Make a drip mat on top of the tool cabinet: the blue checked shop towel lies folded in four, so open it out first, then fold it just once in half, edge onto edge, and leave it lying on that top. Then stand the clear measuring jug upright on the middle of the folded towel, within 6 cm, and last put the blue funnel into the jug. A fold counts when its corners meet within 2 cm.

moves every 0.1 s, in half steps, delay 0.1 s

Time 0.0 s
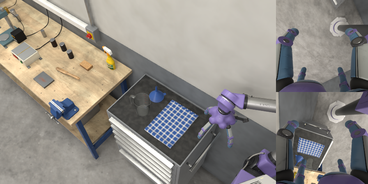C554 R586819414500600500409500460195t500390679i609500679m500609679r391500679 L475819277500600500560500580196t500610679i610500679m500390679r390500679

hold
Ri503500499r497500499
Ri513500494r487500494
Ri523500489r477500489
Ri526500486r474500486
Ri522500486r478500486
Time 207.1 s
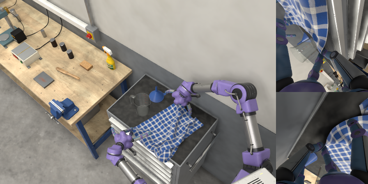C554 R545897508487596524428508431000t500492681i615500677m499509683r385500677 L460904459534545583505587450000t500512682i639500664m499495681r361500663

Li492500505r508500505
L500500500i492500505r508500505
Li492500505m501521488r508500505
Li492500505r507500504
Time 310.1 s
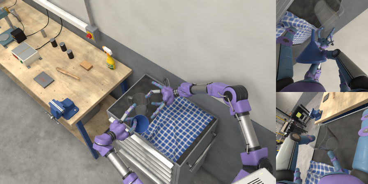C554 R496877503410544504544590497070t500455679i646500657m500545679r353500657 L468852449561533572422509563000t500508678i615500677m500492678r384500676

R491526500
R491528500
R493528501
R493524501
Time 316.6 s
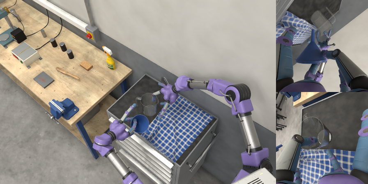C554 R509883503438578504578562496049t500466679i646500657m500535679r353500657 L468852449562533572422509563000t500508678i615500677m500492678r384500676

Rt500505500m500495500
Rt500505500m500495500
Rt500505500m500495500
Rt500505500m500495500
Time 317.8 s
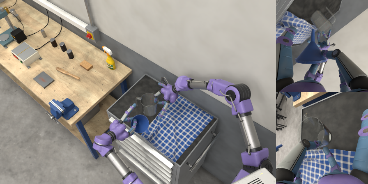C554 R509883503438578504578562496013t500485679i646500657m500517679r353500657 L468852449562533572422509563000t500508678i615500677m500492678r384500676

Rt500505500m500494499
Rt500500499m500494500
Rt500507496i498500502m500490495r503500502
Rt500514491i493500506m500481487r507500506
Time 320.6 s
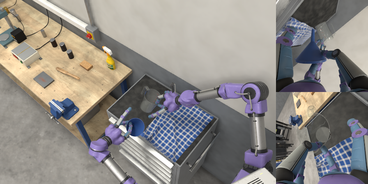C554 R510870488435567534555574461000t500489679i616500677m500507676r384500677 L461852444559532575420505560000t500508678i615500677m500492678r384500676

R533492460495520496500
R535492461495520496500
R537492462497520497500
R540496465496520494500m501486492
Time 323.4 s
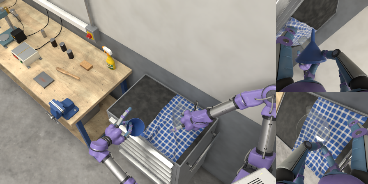C554 R552876458480587545549548427000t500490678i616500677m500508676r384500677 L461852444558532575420505560000t500508678i615500677m500492678r384500676

R501518498
R501516498
R500514500
R500510500
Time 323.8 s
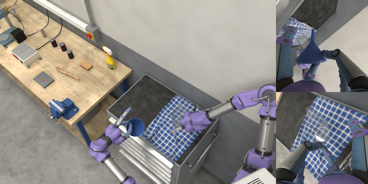C554 R552880458481587545549549428000t500490678i616500677m500508676r384500677 L461852444558532575420505560000t500508678i615500677m500492678r384500676

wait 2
Lt500488492m499520486
hold
R500500500t499517488m501491495
Rt500506497m501497499
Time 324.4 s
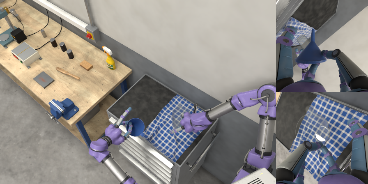C554 R552881458481587546549549428000t500490678i616500677m500508676r384500677 L461852444558532575420505560000t500509677i615500677m500492678r384500676

Rt500499500m500501500
Rt500497500m500503500
Rt500496499m500506500
Rt500481500i514500493m500520501r486500493
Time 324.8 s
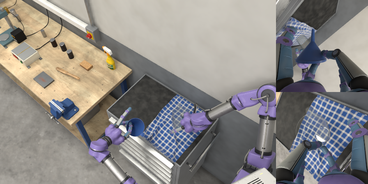C554 R552881458481587546549549428003t500487679i616500677m500510676r384500677 L461852444558532575420505560000t500509677i615500677m500492678r384500676

Rt500480499i517500491m500520502r483500491
Rt500488500i517500490m500515502r479500488
Ri516500489m500507502r483500488
Ri513500490r487500490
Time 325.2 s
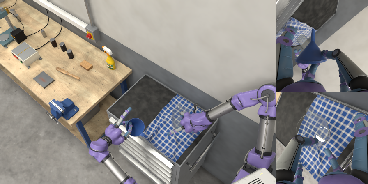C554 R552881458481587546549549428040t500469678i633500668m500528678r364500666 L461852444558532575420505560000t500509677i615500677m500492678r384500676

Ri510500492r494500495
Rt500501500i506500495
Rr495500496
hold
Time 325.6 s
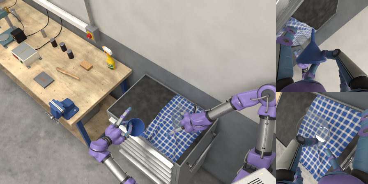C554 R552881458481587546549549428040t500470679i645500658m500530679r356500660 L461852443558532575420505560000t500509677i615500677m500492678r384500676

hold
R502480501500502500500
R501460503
R496440498498498499500
R492436494498492499500
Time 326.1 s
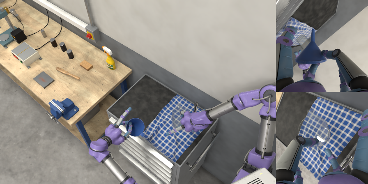C554 R552879458481587546549549428039t500470679i646500657m500530679r356500659 L461852444558532575420506560000t500509677i615500677m500492678r384500676

R481444489497482501500
R473460486495472502500
R467476485495468502500
R463486485497466503500
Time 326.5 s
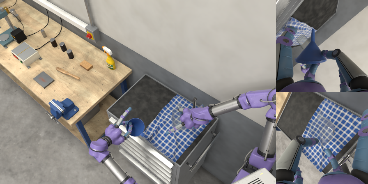C554 R548866455476588542557548433039t500471679i646500657m500530679r356500659 L461852443558532575420505560000t500509677i615500677m500492678r384500676

R459490484499464506500
R461494485499464506500
R460494486499464508500
R458494486500464509500
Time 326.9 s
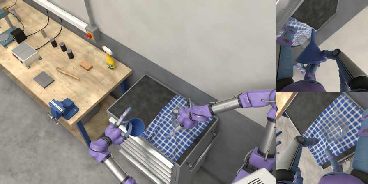C554 R540863452464587533571549449039t500471679i646500657m500530679r356500659 L461852444558532575420505560000t500509677i615500677m500492678r384500676

R458494486502466510500
R458496486504466511500
R455494488505466513500 L499500502
R456494491505468513500 L502500505502500501500
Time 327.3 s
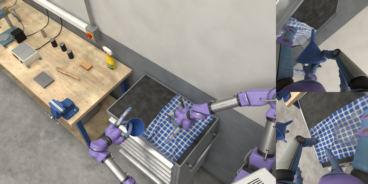C554 R532862449453585525578553467039t500471679i646500657m500530679r356500659 L461852444558532575420505560000t500509677i615500677m500492678r384500676

R457492494507470514500 L504500511
R458494496509470515500 L505504518504500500500
R459494503512472517500 L508504526506498501500
R460496506512476517500 L511504529505498502500
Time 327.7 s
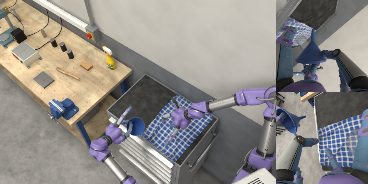C554 R521860446440578516578562491039t500471679i646500657m500530679r356500659 L462852446558531575420504560000t500509677i615500677m500492678r384500676

R462496507515478516500 L509504528505498502500
R465496510517480516500 L508506530505496502500
R469496515519482515500 L510508531505496502500
R472498518520482514500 L512506532505496502500
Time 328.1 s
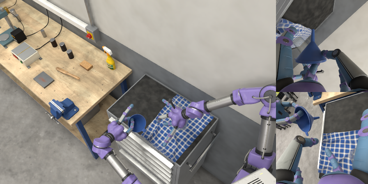C554 R513859448429569513570570511039t500471679i646500657m500530679r356500659 L464853452557528577419500559000t500509677i615500677m500492678r384500676

R473500521523484513500 L511508529505496502500
R476502524526488512500 L511510529505496502500
R481502527526490510500 L511510529505496504500
R486506531529490509500 L513508530505496504500
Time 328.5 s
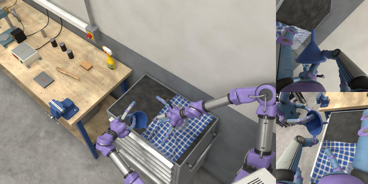C554 R507859452422561515562573530039t500471679i646500657m500530679r356500659 L466855458555526579418497557000t500509677i615500677m500492678r384500676

R488508532530492507500 L513510530505496504500
R491508533531494505500 L514510528504496502500
R493508534531496503500 L510510526504494502500
R498512534530498502500 L511510525503494503500
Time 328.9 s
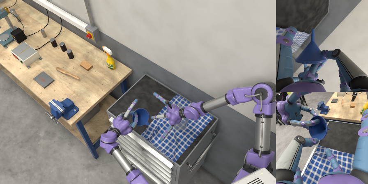C554 R504860459418553522556567549039t500471679i646500657m500530679r356500659 L469857465552525582417493555000t500509677i615500677m500492678r384500676

R499510530524498500500 L510512522503496503500
R503508523520500500500 L508508517
R501504513512500499500 L505504509501498503500
L501502503499498502500
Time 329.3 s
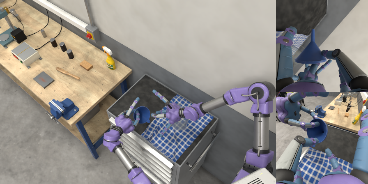C554 R504861465417548529554558561039t500471679i646500657m500530679r356500659 L471859469550524583416490553000t500509677i615500677m500492678r384500676

L498500499
hold
hold
L503498499501502498500
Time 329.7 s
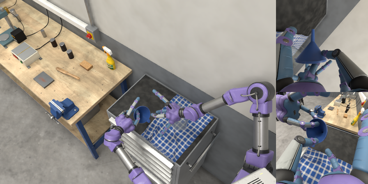C554 R504862466417547530555556563039t500471679i646500657m500530679r356500659 L471859469549525584415490552000t500509677i615500677m500492678r384500676

L508494497501504498500
R498498499501500503500 L513490495500506500500
R497498501 L516490494498506499500
R497498501 L516488494498506499500
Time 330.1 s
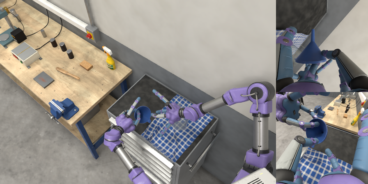C554 R504862466417547531554556563039t500471679i646500657m500530679r356500659 L473858469551524583417490554000t500509677i615500677m500492678r384500676

R497498501 L516488494498508499500
R496498500 L519488493498508499500
R496498500 L517486492498508499500
L518490490498508499500
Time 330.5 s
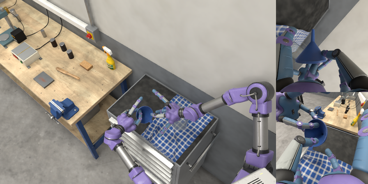C554 R503861466417546531554556563039t500471679i646500657m500530679r356500659 L476855468555525580419491558000t500509677i615500677m500492678r384500676

R498498499502498501500 L517486492500508500500
R498498499 L516492494500506500500
R497498501 L511492496501506498500
L506496496
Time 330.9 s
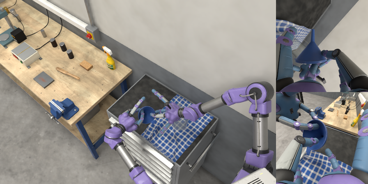C554 R503861466416546530553556564039t500471679i646500657m500530679r356500659 L480853466559526577422491562000t500509677i615500677m500492678r384500676

hold
hold
hold
Rt500504500m500495500
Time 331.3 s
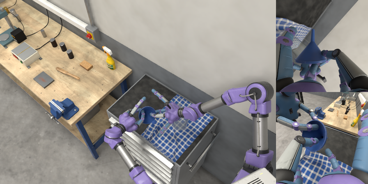C554 R503861466416546530553556564039t500471679i646500657m500530679r356500659 L481853466560525576423492564000t500509677i615500677m500492678r384500676

hold
Rt500504500m500495500
Rt500504500m500495500
Rt500504500m500495500
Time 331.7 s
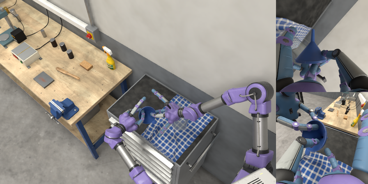C554 R503861466416546530553556564030t500475679i646500657m500525679r356500659 L481853466560525576423492564000t500509677i615500677m500492678r384500676

Rt500504500m500495500
Rt500504500m500495500
Rt500504500m500495500
Rt500505500m500494500
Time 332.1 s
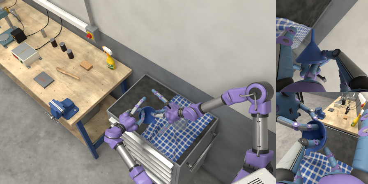C554 R503861466416546530553556564020t500480679i646500657m500519679r356500659 L481852466560525576423492564000t500509677i615500677m500492678r384500676

Rt500505500m500494499
Rt500505500m500494499
Rt500505500m500494500
Rt500505500m500495500
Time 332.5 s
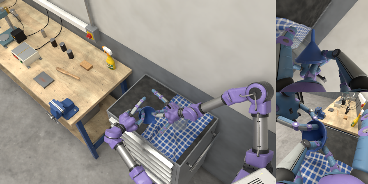C554 R503861466416546530553556564007t500486679i646500657m500513679r356500659 L481852466560525576423492564000t500509677i615500677m500492678r384500676

Rt500505500m500495500
Rt500502499m500497498
Rt500506496i496500503m500491494r501500500
Rt500511492i493500506m500484488r504500503
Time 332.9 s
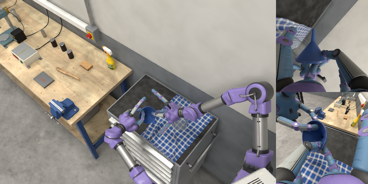C554 R503861466416546530553556564001t500489679i646500657m500509679r356500659 L481853466560525576423492564000t500508677i615500677m500492678r384500676

Rt500514490i492500506m500481486r508500506
Ri492500506m500482488r507500505
Rt500514492i492500506r505500503 Lt500491495m499516490
Ri492500505m500483489r501500501 Lt500497498m500506497
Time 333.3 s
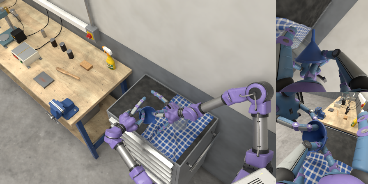C554 R502861466416546530553556564000t500490678i638500664m500507677r368500669 L481853466560525576423492564000t500508677i615500677m500492678r384500676

Ri492500505r499500499 Lt500501500m500499500
Ri492500505 Lt500503500m500497500
Ri492500505 Lt500505499m500495499
Ri492500505r503500502 Lt500517500i515500492m500483499r486500493
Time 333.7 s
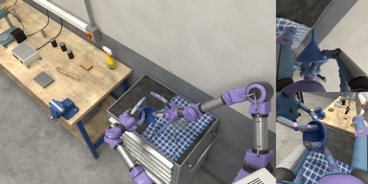C554 R503861466416546530553556564000t500490678i627500671m500507677r371500671 L481852466560525576423492564002t500511678i615500677m501489678r384500676

Ri491500504r506500503 Lt500515501i521500489r483500491
Ri493500504r505500503 Li522500487m499488501r479500488
Lt500503501i515500489r483500488
Ri497500501r504500502 Li507500494r488500490
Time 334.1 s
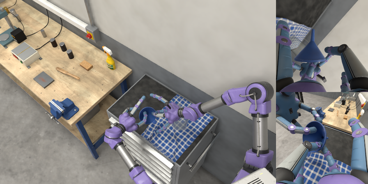C554 R503861466416546530554556564000t500490678i618500676m500507677r376500674 L481852466560525576423492564033t500526678i637500665m500474678r364500666

Rr503500501 Li509500492
Li508500493r495500496
Rr503500501 Lr492500493
Rt500513491r504500502
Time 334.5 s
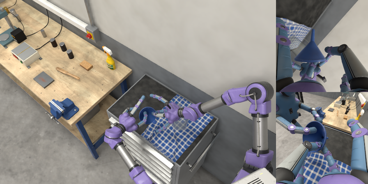C554 R503861466416546530554556564000t500490678i615500677m500507677r379500675 L481852466560525576423492564034t500527679i641500662m500473678r360500663

Li505500496r496500496
L498498499
L492488490498502499500
L484476477i501500499
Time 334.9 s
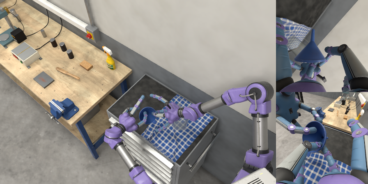C554 R503861466416546530554556564000t500490678i615500677m500507677r383500677 L481852466560525576423492564034t500527679i645500659m500473678r354500658

L474466466501504498500
R500500500499500502500 L469462457501506498500
R499498497497500501500 L461458451
R501496494496502500500 L460464449
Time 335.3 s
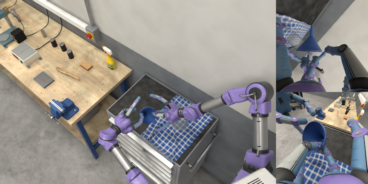C554 R502861466416545530553556563000t500490678i615500677m500507677r383500677 L476846459562524574425493566034t500527679i646500657m500473678r354500657

R500490485487502501500 L455472444501502498500
R501486478478502501500 L456476443
R503482473473504501500 L456482443500500500500
R507480470470506499500 L457484441500498500500
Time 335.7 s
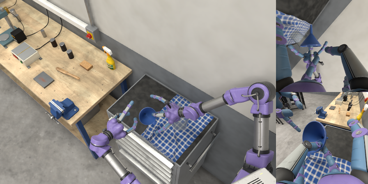C554 R503859463416548527554562557000t500490678i615500677m500507677r383500677 L467839447563524574425493566034t500527679i646500657m500473678r354500657

R510478467469508497500 L459488440500496500500
R513476471469510497500 L462492443
R515478472469512495500 L470496454499498502500
R517480477470512493500 L480498467
